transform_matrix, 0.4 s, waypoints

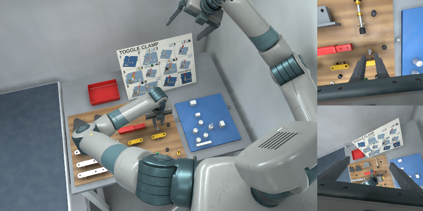R 682 221 557, 23 43 -87, -2 -89 -45, 128. L 499 305 74, 0 0 -100, 38 -92 0, 26. Camera -100 211 1292, 50 8 -86, 13 -99 -1
right matrix: 0.972 -0.023 0.234 0.682 -0.124 -0.895 0.429 0.221 0.200 -0.446 -0.872 0.557; gripper: 0.128
left matrix: 0.923 0.384 0.000 0.499 0.384 -0.923 0.001 0.305 0.000 -0.001 -1.000 0.074; gripper: 0.026

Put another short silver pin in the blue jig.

right matrix: 0.972 -0.023 0.234 0.683 -0.124 -0.895 0.429 0.221 0.199 -0.446 -0.872 0.557
left matrix: 0.924 0.383 -0.002 0.502 0.383 -0.924 0.002 0.307 -0.001 -0.003 -1.000 0.034
